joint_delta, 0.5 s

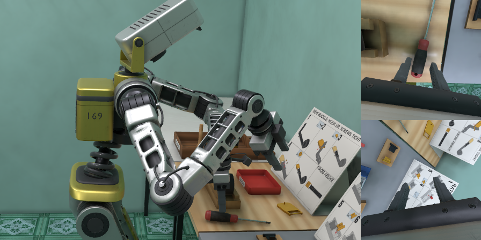R joints 18 60 19 122 -101 96 67, 422 -348 1079, 58 29 -76, 44 67 59, 56. L joints 76 -15 -97 83 -111 86 90, 323 -163 856, 12 -2 -99, -17 -99 0, 43. Torso joints 409. Base. Camera -74 -1634 1528, 16 95 -26, 99 -15 6

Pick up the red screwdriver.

L462499461467470458489500 B500500500
